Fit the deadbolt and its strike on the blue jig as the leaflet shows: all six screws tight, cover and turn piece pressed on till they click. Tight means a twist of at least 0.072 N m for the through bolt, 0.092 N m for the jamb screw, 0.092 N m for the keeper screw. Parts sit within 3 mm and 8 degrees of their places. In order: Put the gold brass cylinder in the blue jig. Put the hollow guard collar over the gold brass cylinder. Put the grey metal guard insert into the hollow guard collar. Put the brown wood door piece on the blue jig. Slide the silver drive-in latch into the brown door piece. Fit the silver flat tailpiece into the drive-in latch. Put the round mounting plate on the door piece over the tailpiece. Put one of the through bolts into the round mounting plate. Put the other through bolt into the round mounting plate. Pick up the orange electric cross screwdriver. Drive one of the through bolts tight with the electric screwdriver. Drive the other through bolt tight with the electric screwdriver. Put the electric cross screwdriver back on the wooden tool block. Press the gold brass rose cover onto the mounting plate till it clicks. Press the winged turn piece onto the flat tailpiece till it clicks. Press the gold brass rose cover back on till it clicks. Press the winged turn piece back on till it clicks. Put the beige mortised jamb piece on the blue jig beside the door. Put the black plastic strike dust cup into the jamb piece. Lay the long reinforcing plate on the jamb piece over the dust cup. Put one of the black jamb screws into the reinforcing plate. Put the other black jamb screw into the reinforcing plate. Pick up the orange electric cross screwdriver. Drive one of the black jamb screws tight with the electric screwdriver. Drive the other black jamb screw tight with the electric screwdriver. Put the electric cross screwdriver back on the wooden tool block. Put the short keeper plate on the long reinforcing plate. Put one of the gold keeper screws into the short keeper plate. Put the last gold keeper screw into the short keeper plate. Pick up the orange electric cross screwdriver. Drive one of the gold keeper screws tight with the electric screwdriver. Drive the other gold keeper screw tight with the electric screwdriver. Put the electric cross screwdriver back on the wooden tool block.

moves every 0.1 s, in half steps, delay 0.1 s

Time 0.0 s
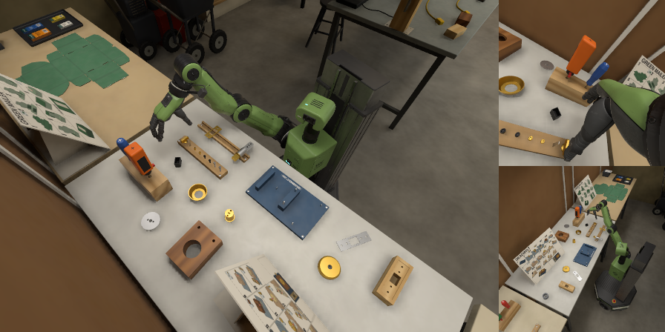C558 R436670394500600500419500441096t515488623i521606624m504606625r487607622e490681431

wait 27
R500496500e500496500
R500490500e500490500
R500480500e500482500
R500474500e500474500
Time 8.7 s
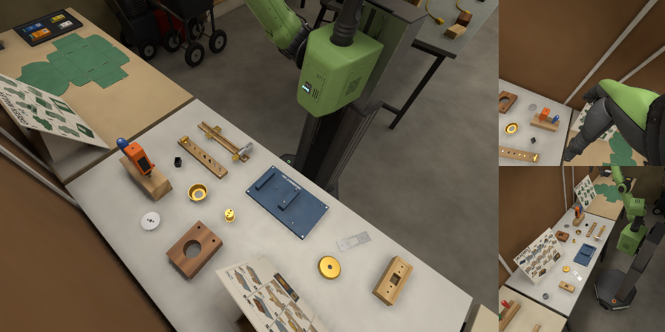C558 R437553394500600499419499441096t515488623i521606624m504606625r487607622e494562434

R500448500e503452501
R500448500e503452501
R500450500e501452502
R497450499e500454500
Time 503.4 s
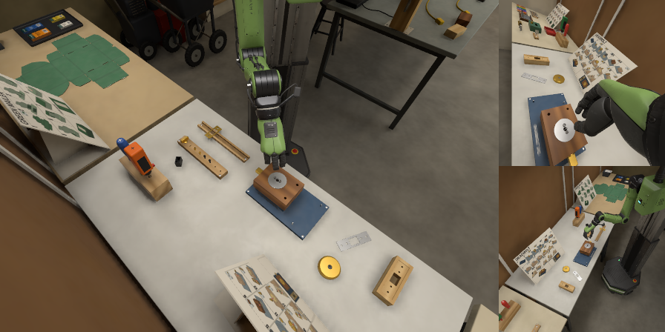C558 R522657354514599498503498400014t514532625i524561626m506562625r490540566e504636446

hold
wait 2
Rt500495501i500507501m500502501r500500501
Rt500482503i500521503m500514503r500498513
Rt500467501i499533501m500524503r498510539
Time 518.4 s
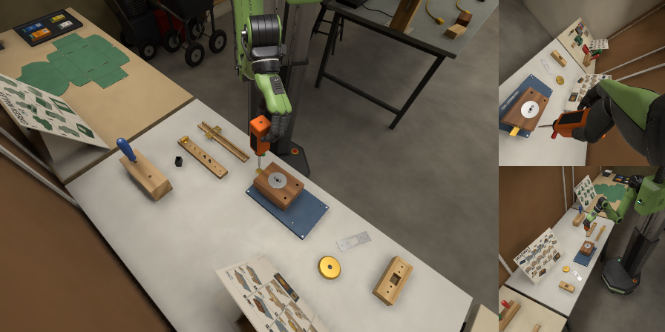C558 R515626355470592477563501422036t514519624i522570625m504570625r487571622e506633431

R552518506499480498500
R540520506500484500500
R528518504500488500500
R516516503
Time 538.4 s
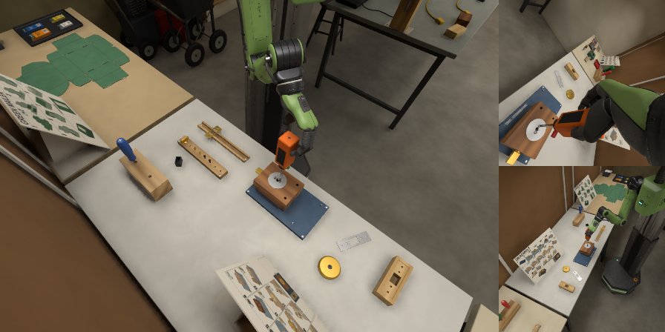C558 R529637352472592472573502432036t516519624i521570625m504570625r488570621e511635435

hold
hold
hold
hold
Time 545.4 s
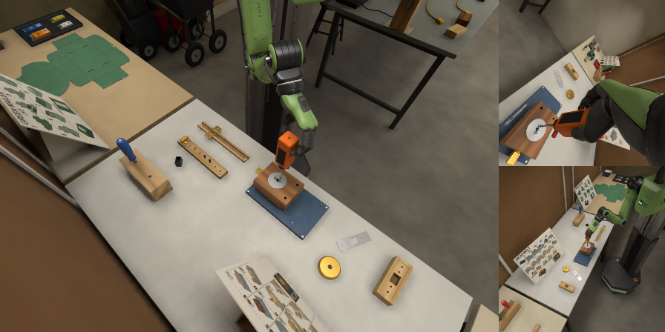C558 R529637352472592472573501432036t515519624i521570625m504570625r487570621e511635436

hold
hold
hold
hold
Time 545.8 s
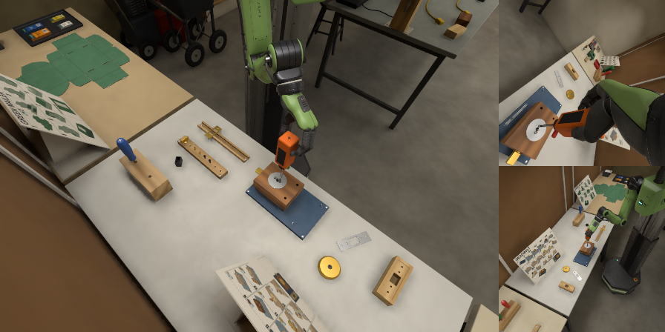C558 R529637352472592472573501432036t515519624i521570625m504570625r487570621e511635436

hold
hold
hold
hold
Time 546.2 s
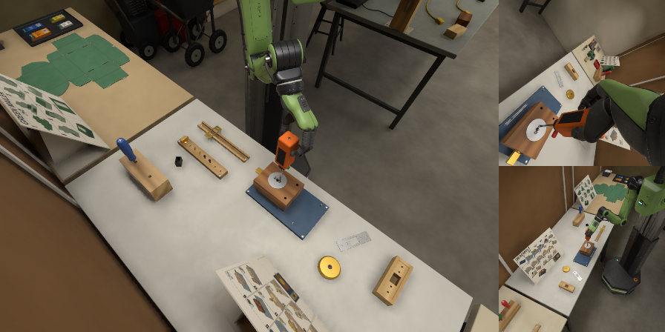C558 R529637352472592472573501432036t515519624i521570625m504570625r487570621e511635436

hold
hold
hold
hold
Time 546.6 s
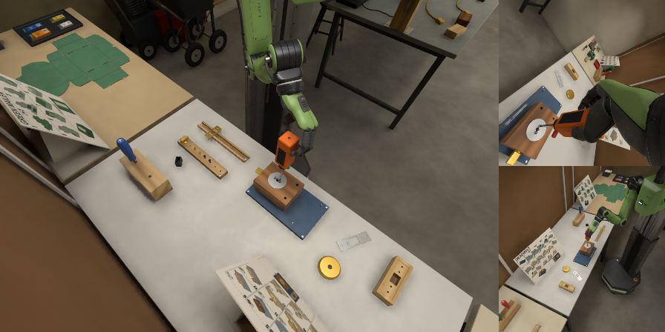C558 R529637352472592472573501432036t515519624i521570625m504570625r487570621e511635436

hold
hold
hold
hold
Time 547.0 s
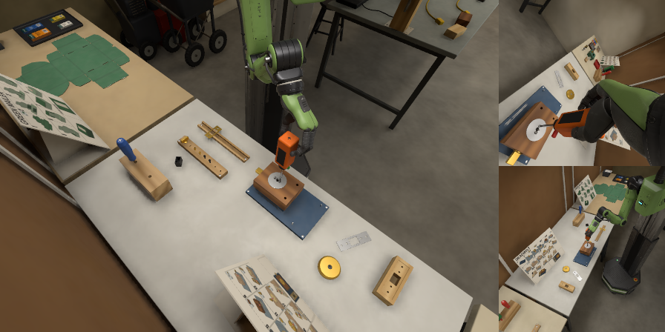C558 R529637352472592472573501432036t515519624i521570625m504570625r487570621e511635436

hold
hold
hold
hold
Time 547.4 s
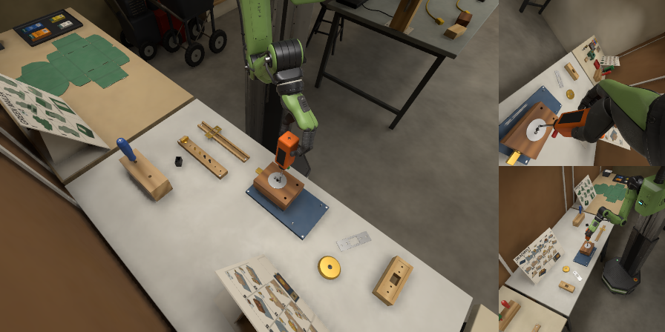C558 R529637352472592472573501432036t515519624i521570625m504570625r487570621e511635436

hold
hold
hold
hold
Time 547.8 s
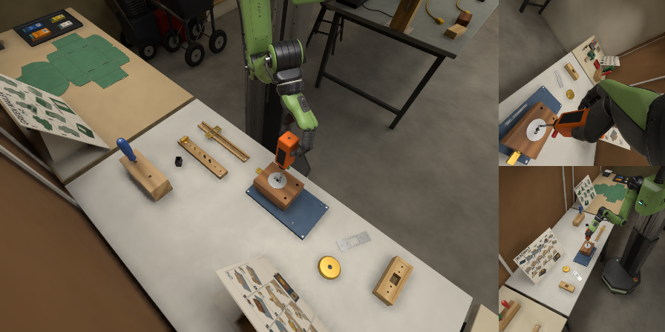C558 R529637352472592472573501432036t515519624i521570625m504570625r487570621e511635436

hold
hold
hold
hold
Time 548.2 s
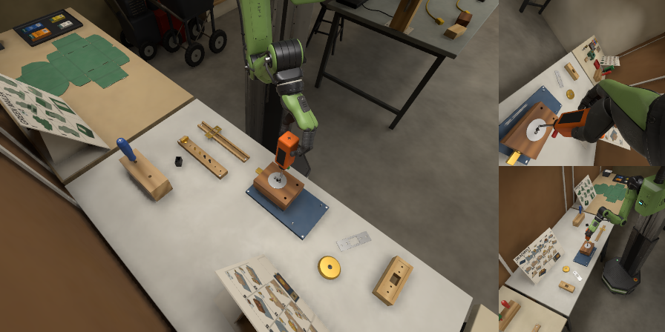C558 R529637352472592472573501432036t515519624i521570625m504570625r487570621e511635436

hold
hold
hold
hold
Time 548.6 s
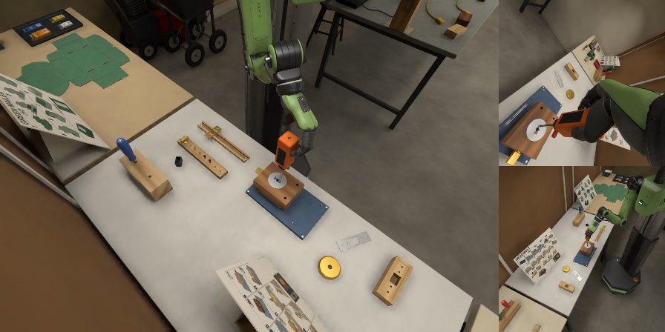C558 R529637352472592472573501432036t515519624i521570625m504570625r487570621e511635436

hold
hold
hold
hold
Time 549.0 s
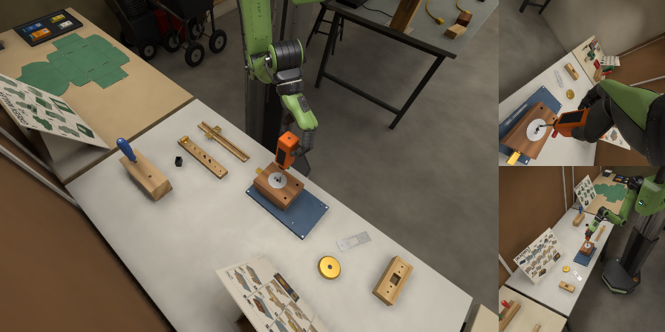C558 R529637352472592472573501432036t515519624i521570625m504570625r487570621e511635436

Rt503537487
hold
hold
hold
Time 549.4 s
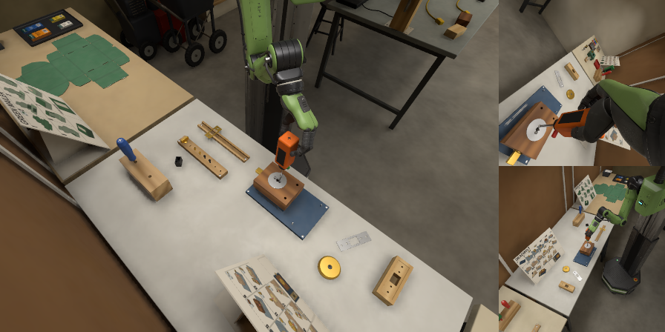C558 R529637352472592472573501432036t516519624i521570625m504570625r487570621e511635436

hold
hold
hold
hold
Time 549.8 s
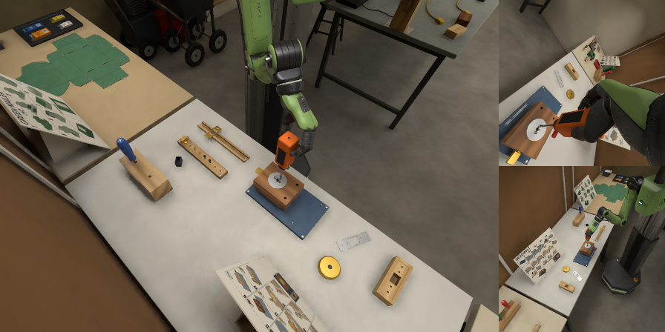C558 R529637352472592472573502432036t516519624i521570625m504570625r487570621e511635436

hold
hold
hold
hold
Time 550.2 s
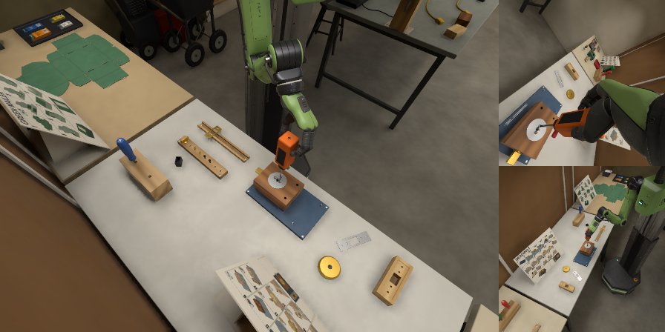C558 R529637352472592472573502432036t515519624i521570625m504570625r487570621e511635436

hold
hold
hold
hold
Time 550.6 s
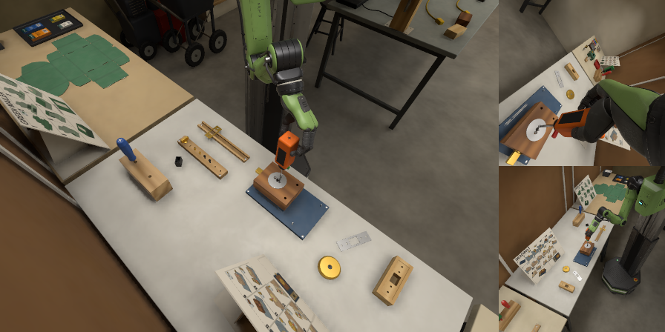C558 R529637352472592472573501432036t515519624i521570625m504570625r487570621e511635436

hold
hold
hold
hold
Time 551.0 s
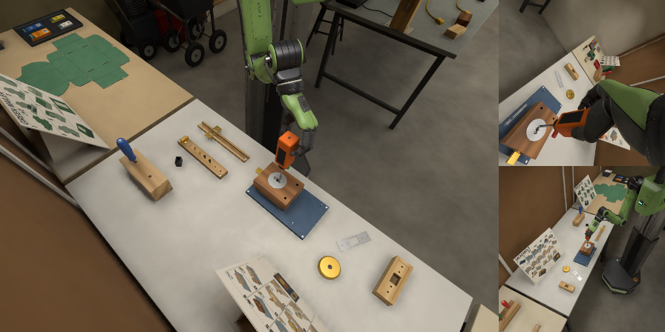C558 R529637352472592472573501432036t515519624i521570625m504570625r487570621e511635436

hold
hold
hold
hold
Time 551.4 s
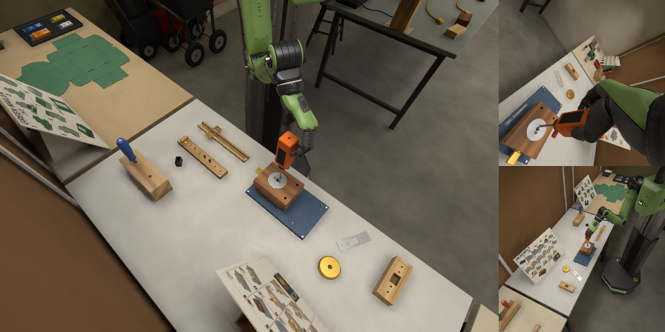C558 R529637352472592472573501432036t515519624i521570625m504570625r487570621e511635436

hold
hold
hold
hold
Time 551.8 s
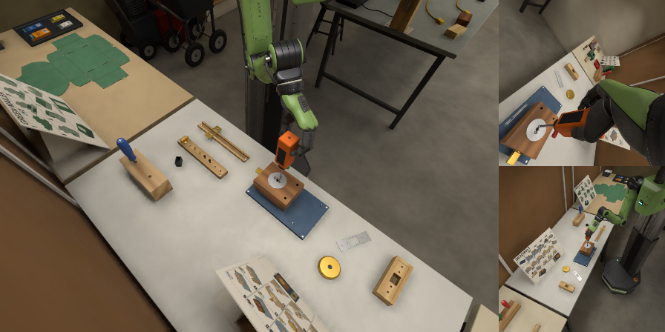C558 R529637352472592472573501432036t515519624i521570625m504570625r487570621e511635436

hold
R499504498
hold
R498506501
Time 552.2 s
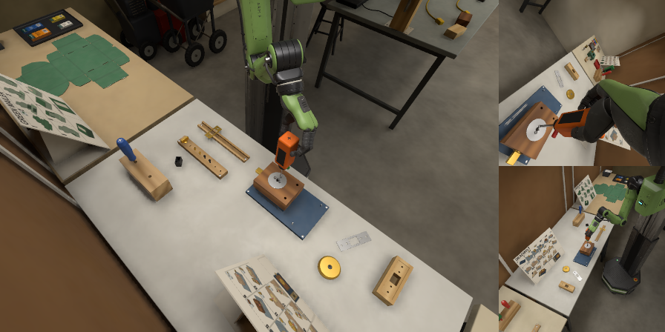C558 R529637352472592472573501432036t515519624i521570625m504570625r487570621e511635436

R498508501
hold
R499508498
hold
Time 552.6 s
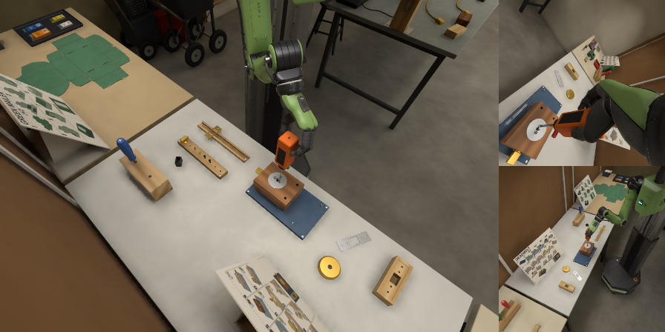C558 R529637352472592471573501432036t515519624i521570625m504570625r487570621e511635436

hold
hold
hold
hold
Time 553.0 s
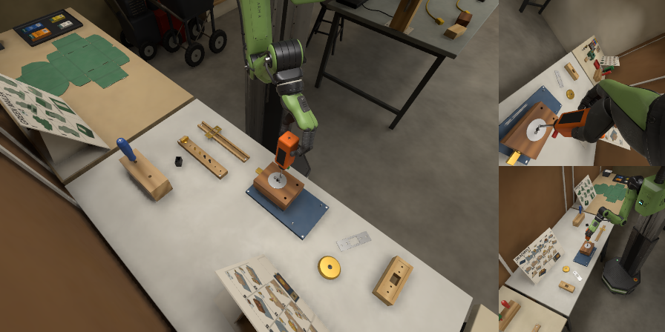C558 R529637352472592471573501432036t515519624i521570625m504570625r487570621e511635436

hold
hold
hold
hold
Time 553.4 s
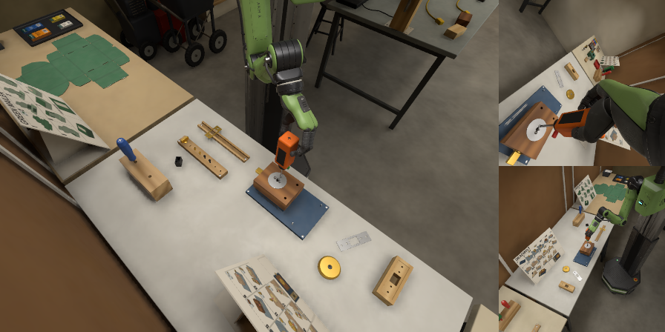C558 R529637352472592471573501432036t515519624i521570625m504570625r487570621e511635436

hold
hold
hold
hold
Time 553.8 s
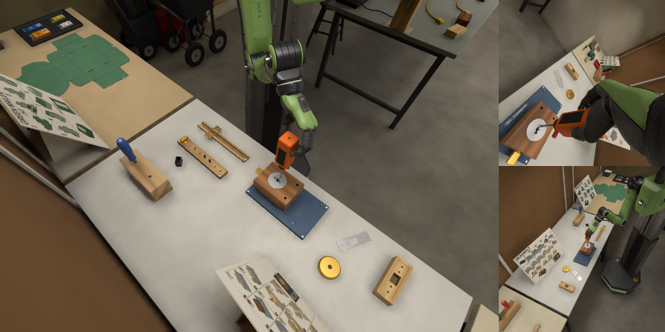C558 R529637352472592471573501432036t515519624i521570625m504570625r487570621e511635436

hold
hold
hold
Rt505537487r500496500
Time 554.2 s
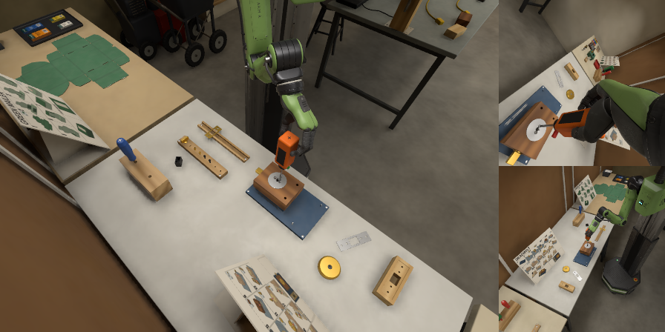C558 R529637352472592471573501432036t515519624i521570625m504570625r487570621e511635436

hold
hold
hold
Rt503537487r500495499
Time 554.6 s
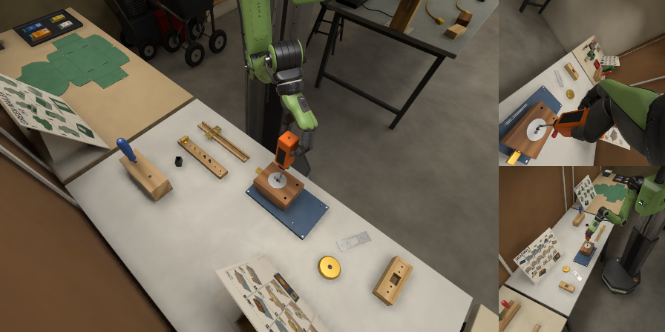C558 R529637352472592471573501432036t516520624i521570625m504570625r487570622e511635436

hold
hold
hold
hold
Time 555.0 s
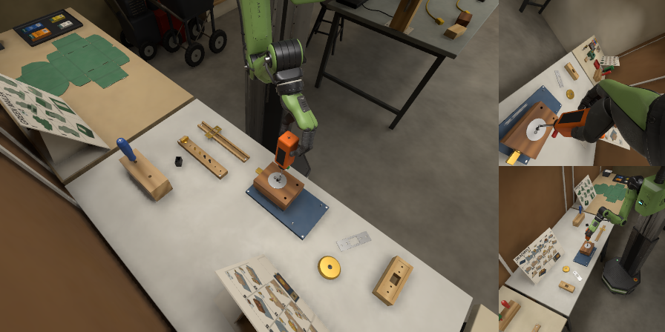C558 R529637352472592471573501432036t516520624i521570625m504570625r487570622e511635436

hold
hold
hold
hold
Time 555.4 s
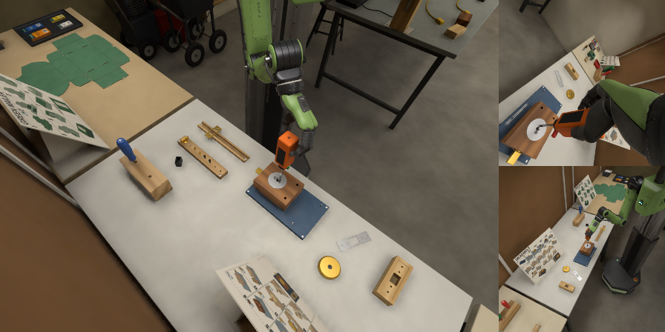C558 R529637352472592472573501432036t516520624i521570625m504570625r487570622e511635436

hold
hold
hold
hold
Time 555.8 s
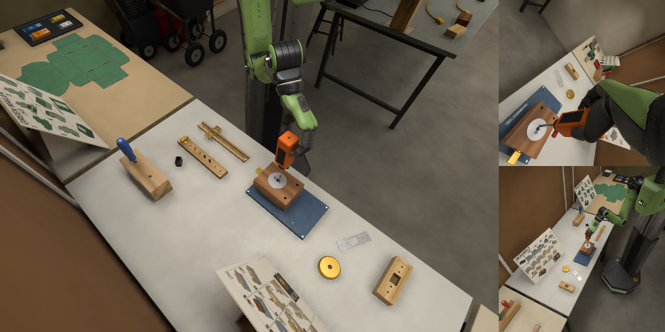C558 R529637352472592471573501432036t516520624i521570625m504570625r487570622e511635436

hold
hold
hold
hold
